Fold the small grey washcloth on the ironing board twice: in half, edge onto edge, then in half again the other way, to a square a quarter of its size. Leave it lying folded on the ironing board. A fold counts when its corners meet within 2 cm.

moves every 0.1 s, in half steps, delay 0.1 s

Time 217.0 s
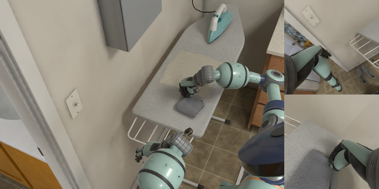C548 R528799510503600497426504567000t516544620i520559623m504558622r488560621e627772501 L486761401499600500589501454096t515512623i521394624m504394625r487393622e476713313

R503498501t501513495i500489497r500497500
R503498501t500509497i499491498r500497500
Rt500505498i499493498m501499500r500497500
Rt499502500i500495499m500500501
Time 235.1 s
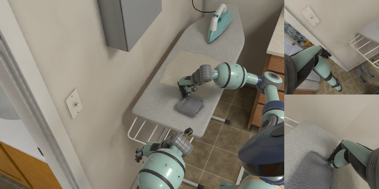C548 R526799513503600497426504567000t515537626i522553626m504551626r487548622e624775501 L486761401499600500589501454096t515512623i521394624m504394625r487393622e476713313

Rt505539482i497478490m501489494
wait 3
R506500499
R507500497500502500500
R509498496500504500500
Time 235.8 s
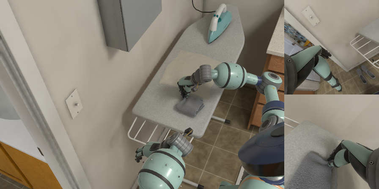C548 R526799513503600497426504567000t515540626i522552626m504552626r487547622e624775501 L486761401499600500589501454096t515512623i521394624m504394625r487393622e476713313

R509498496500504500500
R511498495501506502500
hold
R507500497500502500500
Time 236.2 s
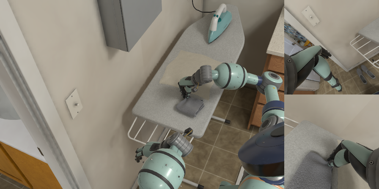C548 R526799512502600497428504570000t514540626i522552626m504552626r487547622e624774501 L486761401499600500589501454096t515512623i521394624m504394625r487393622e476713313

hold
hold
hold
R506496499497502497500
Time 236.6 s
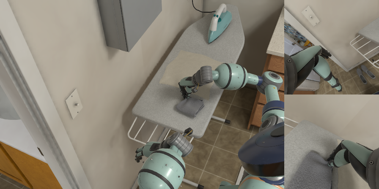C548 R527799511503600497429504570000t514540626i522552626m504552626r487547622e624774501 L486761401499600500589501454096t515512623i521394624m504394625r487393622e476713313

R504494500490502491500
R504492498485502487500
R501492497482502484500
R501490497481502482500
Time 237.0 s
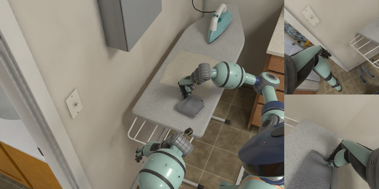C548 R527798511507599492430510571000t514540626i522552626m504552626r487547622e620776502 L486761401499600500589501454096t515512623i521394624m504394625r487393622e476713313

R503488497481502482500e434506505
R504490498484502483500e443496506
R504492498487502486500e451494504
R504494498490502491500e460496503
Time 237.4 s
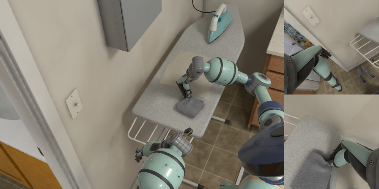C548 R527796510521595478434530569000t514540626i522552626m504552626r487547622e611776503 L486761401499600500589501454096t515512623i521394624m504394625r487393622e476713313

R504494498493500494500
hold
hold
hold
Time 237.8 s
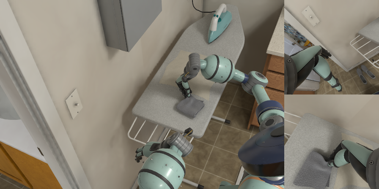C548 R527795510526593473436537567000t514540626i522552626m504552626r487547622e608775503 L486762401499600500589501454096t515512623i521394624m504394625r487393622e476713313

R501500502e478500501
R497502503e478498501
R494502507e477496502
R494504505e478498501
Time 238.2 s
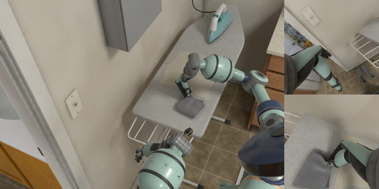C548 R527795511526593473436537567000t514540626i522552626m504552626r487547622e608773504 L486761401499600500589501454096t515512623i521394624m504394625r487393622e476713313

R496504506
R498504505
R497506503
R497506503
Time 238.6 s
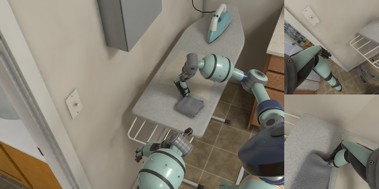C548 R525797512526593473436537567000t514540626i522552626m504552626r487547622e608772504 L486761401499600500589501454096t515512623i521394624m504394625r487393622e476713313

hold
R502500499
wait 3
R502500499500502500500
R501500497
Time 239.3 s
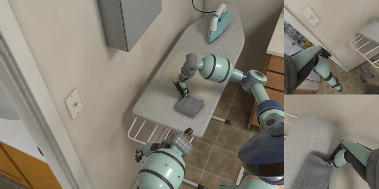C548 R524797513526593473436537567000t514540626i522552626m504552626r487547622e607773504 L486761401499600500589501454096t515512623i521394624m504394625r487393622e476713313

hold
hold
hold
R502500499
R502504499
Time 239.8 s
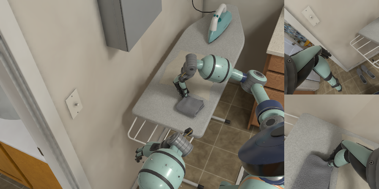C548 R524798513526593473436537567000t514540626i522552626m504552626r487547622e607773504 L486761401499600500589501454096t515512623i521394624m504394625r487393622e476713313

R503506501
R503506501
R503506501
R502506499
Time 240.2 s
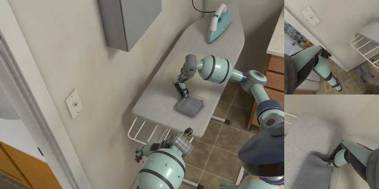C548 R524799513526593473436537567000t514540626i522552626m504551626r487547622e607773504 L486761401499600500589501454096t515512623i521394624m504394625r487393622e476713313

hold
hold
R502498499
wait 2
R503500501502498504500t503525489i498489495m501496496r499506501
R501502502504498505500t501502497i499504499m500510500r500513501
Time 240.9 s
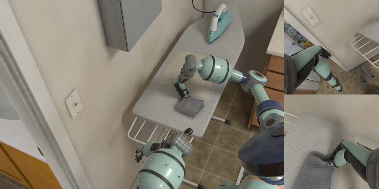C548 R524800513526593473436537567000t514540626i522552626m504551626r487547622e607773504 L486761401499600500589501454096t515512623i521394624m504394625r487393622e476713313

R502502504506500504500t501485499i499515500m500516500r499521500
R501500502504500505500t501482499i499517500m500514500r500515500
R499500503504500505500t501481500i499516499m500512500r501508499
R499500503504500505500t500492500i499507499m500506500r501505499
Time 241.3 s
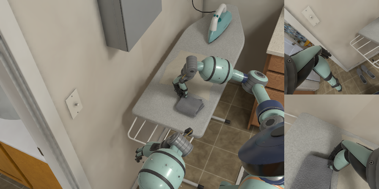C548 R523800514523594476435533568020t515530624i522565626m504565626r487565622e608773504 L486761401499600500589501454096t515512623i521394624m504394625r487393622e476713313

R501500502504500505500t500498500i500501499m500503500
R501498502505500506500t500501500
R499498503505500506500
R499498503504500505500
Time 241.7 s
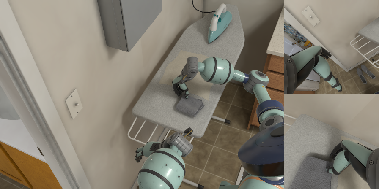C548 R522800515520596479434530569034t515522624i521571625m504571626r488570621e610773503 L486761401499600500589501454096t515512623i521394624m504394625r487393622e476713313

R499500503504500505500
R501500502
R503498501503500501500
hold
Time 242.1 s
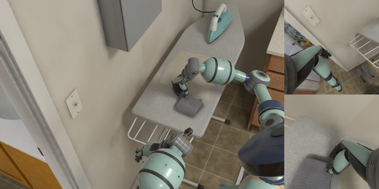C548 R521801516517597482433525570033t515523624i521571625m504571626r488570621e611773503 L486761401499600500589501454096t515512623i521394624m504394625r487393622e476713313

hold
hold
R504498494502498504500t500503500i500498500m500496500r500497500
R507496490502494505500t500505500i500496500m500494500r500496500
R510494487504492505500r500496500
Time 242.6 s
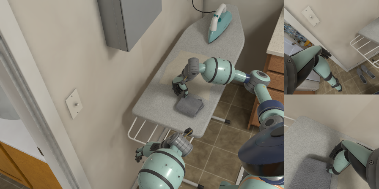C548 R521800515516597483432524569032t515523624i521570625m504570626r488570621e611773503 L486761402499600500589501454096t515512623i521394624m504394625r487393622e476713313

R510494487504492505500t500504500i500496500m500495500r500496500
R508494488505492506500t499504500i500496500r500497500
R509496490504492505500t499501500i500498500m500499500r500497500
R509496490504492505500t500506498i500497499m500497499r500495500
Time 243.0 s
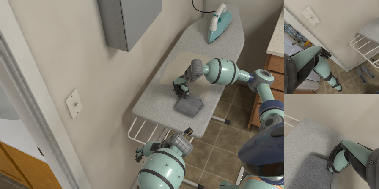C548 R522799513514598487427519566021t515529624i521565625m504563626r488565621e615772503 L486761401499600500589501454096t515512623i521394624m504394625r487393622e476713313

R507496490502494505500t500500501i500499500m500500499r500500501
R507496492t500502500m500499500r500499500
R508498494t501507498i499496499m500498499r500497500
R508498494500500500500t500499500i500499500m500501500r500501500
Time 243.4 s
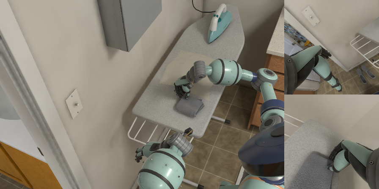C548 R523799511511599490424515563016t515531624i521563625m504562625r488562622e619771503 L486761401499600500589501454096t515512623i521394624m504394625r487393622e476713313

R510498493t500498500m500501500
R510498493
R510500493t500498501
R509500491
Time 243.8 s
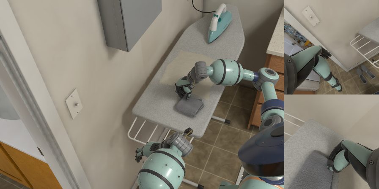C548 R525799510512599490424515563016t515531624i521562625m504563625r488563622e620770503 L486761401499600500589501454096t515512623i521394624m504394625r487393622e476713313

R507500492
hold
hold
R504498500
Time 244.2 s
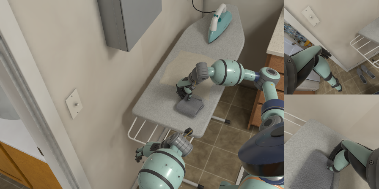C548 R526799509512599490424515563017t515530625i521562625m504563625r488563622e621769503 L486761401499600500589501454096t515512623i521394624m504394625r487393622e476713313

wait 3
R504500500t500505500i500498501m500497501r500496500
R503500503503504501500t500506500i500497501m500496501r500495500
R504500505t500506500i500495500m500495500r500494500
R503500503501504502500t500506500i500493500m500494500r500494500
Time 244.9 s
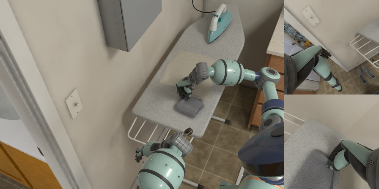C548 R526799510511599491425515564010t515535625i521560626m504560626r488560622e621769503 L486761401499600500589501454096t515512623i521394624m504394625r487393622e476713313

R504500505501504502500t500505500i500493500m500494500r500494500
R504500505501504502500t500505500i500494500m500494500r500494500
Rt500507500i500492499m500493500r500494500
R503498501t500509499i500492498m500493499r500494500
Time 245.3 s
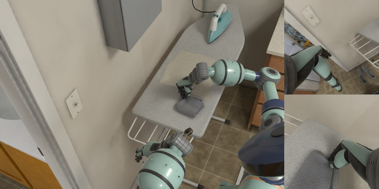C548 R526799510510599491426514566002t515537626i522555627m503555627r487552622e622769503 L486761401499600500589501454096t515512623i521394624m504394625r487393622e476713313

Rt500506498i499494498m501496498
Rt501519494i498488496m501492496
Rt503531487i497481493m502488494
Rt504539481i497477489m501485492
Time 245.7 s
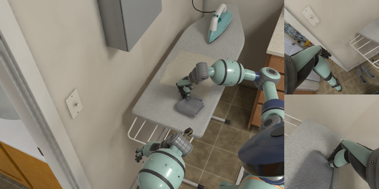C548 R525799511510599491426514566001t515538626i521553626m504554627r487548622e621769503 L486761401499600500589501454096t515512623i521394624m504394625r487393622e476713313

hold
Rt503539481
Rm503490495
hold
R504498498500502500500i496477489
R504496498498504495500
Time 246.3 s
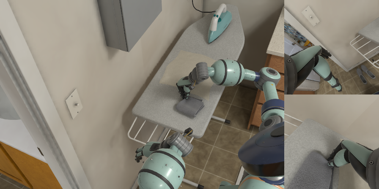C548 R525799511510599491426514566000t516541625i523553626m502550626r487547622e621769503 L486761401499600500589501454096t515512623i521394624m504394625r487393622e476713313

R504492498494504492500
R504490498489504490500
R505488498489506490500
R506490495489506490500
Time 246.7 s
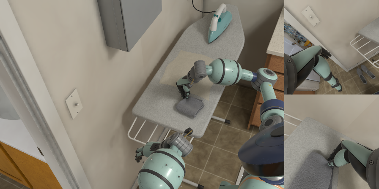C548 R526798510515598486429521568000t515541625i522553626m502550626r488547622e617771503 L486761401499600500589501454096t515512623i521394624m504394625r487393622e476713313

R506490495489504490500t504536482
R506490493489504490500
R507492492491504491500
R507494492492502493500
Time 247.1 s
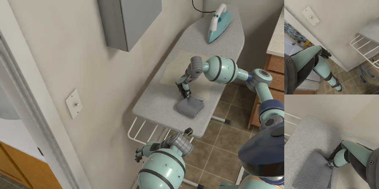C548 R527796509522595477434532568000t515541625i522553626m502550626r488547622e612772504 L486761401499600500589501454096t515512623i521394624m504394625r487393622e476713313

R506496495495502494500
R504498498497502497500
R504498498
hold
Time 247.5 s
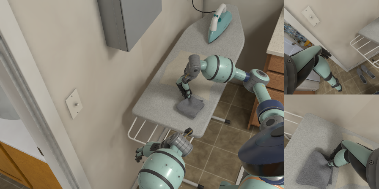C548 R527795508526593473436537568000t515541625i522553626m502550626r488547622e610772504 L486761401499600500589501454096t515512623i521394624m504394625r487393622e476713313

hold
R503500503
R505500506
R506500508
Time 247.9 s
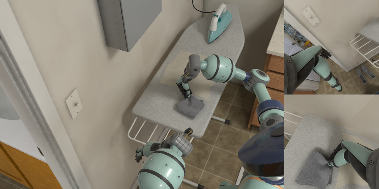C548 R528795509526593473436537567000t515541625i522553626m502550626r488547622e610772504 L486761401499600500589501454096t515512623i521394624m504394625r487393622e476713313

R506500508
R506498508
R506498508
R506498508
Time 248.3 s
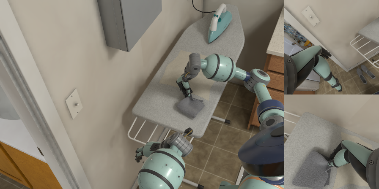C548 R528795511526593473436538567000t515541625i522553626m502550626r488547622e610772504 L486761401499600500589501454096t515512623i521394624m504394625r487393622e476713313

R505500506
R504500505
hold
hold
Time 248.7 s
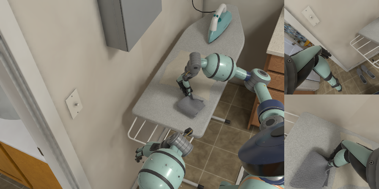C548 R529795512526593473436538567000t515541625i522553626m502550626r488547622e611771504 L486761401499600500589501454096t515512623i521394624m504394625r487393622e476713313

hold
R502500499501492502500
R500500500501482502500
R497500499501474502500
R496502500502470504500
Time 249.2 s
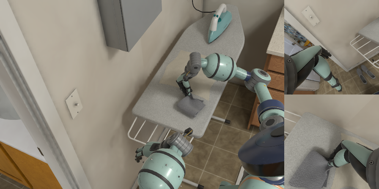C548 R528795512527593475432537564000t515541625i522553626m502550626r488547622e611771504 L486761401499600500589501454096t515512623i521394624m504394625r487393622e476713313

R496502500503470503500
R498502501503474503500
R500500500501480502500
R502500499501486502500
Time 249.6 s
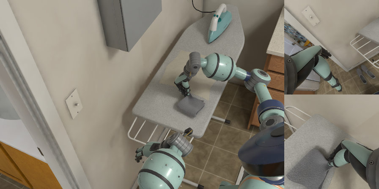C548 R527796513530594483420535548000t515541625i522553626m502549626r488547622e611772504 L486761401499600500589501454096t515512623i521394624m504394625r487393622e476713313

hold
hold
hold
R501500502
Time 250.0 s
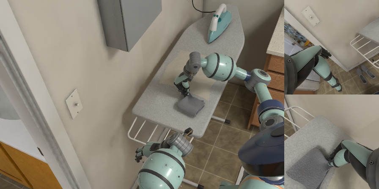C548 R527796513530594485417534543000t515541625i522553626m502549626r488547622e611772504 L486761401499600500589501454096t515512623i521394624m504394625r487393622e476713313

R498502501
R498502501
R498502501
hold
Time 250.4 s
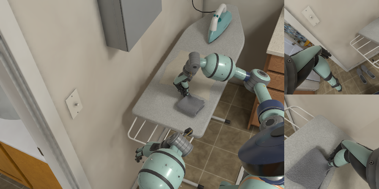C548 R526797514530594485417534544000t515541625i522553626m502549626r488547622e611772504 L486761401499600500589501454096t515512623i521394624m504394625r487393622e476713313

R499502498
R499500498
hold
hold
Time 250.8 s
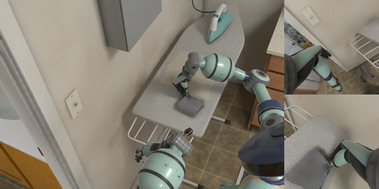C548 R525797514530594485417534544000t515541625i522553626m502549626r488547622e610772504 L486761401499600500589501454096t515512623i521394624m504394625r487393622e476713313

hold
R505496496
R506492493
R507490492
R507492490
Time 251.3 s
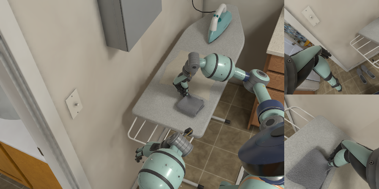C548 R525797513530594485417534544000t515541625i522553626m502549626r488547622e610772504 L486761401499600500589501454096t515512623i521394624m504394625r487393622e476713313

R509494490
R509496490
R509496490498500501500
R509496490
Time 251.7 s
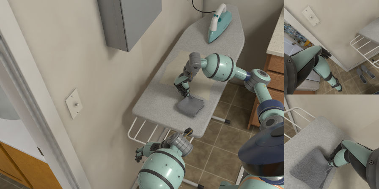C548 R526795511530594485417534543000t515541625i522553626m502549626r488547622e611772504 L486761401499600500589501454096t515512623i521394624m504394625r487393622e476713313

hold
hold
hold
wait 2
R500502500
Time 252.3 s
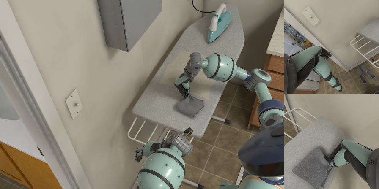C548 R527795510530594484417534543000t515541625i522553626m502549626r488547622e611771504 L486761401499600500589501454096t515512623i521394624m504394625r487393622e476713313

R497502503
R495504504
R495504504
R495504504
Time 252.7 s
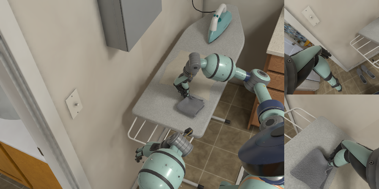C548 R526796511530594484417534543000t515541625i522553626m502549626r488547622e610772504 L486761401499600500589501454096t515512623i521394624m504394625r487393622e476713313

R497504503
R497506503
R499506503
R500502500
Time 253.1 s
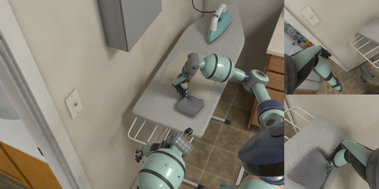C548 R524797512530594484417534543000t515541625i522553626m502549626r488547622e609773504 L486761401499600500589501454096t515512623i521394624m504394625r487393622e476713313

R502500499
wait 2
R505498502
R507498506
R508498507
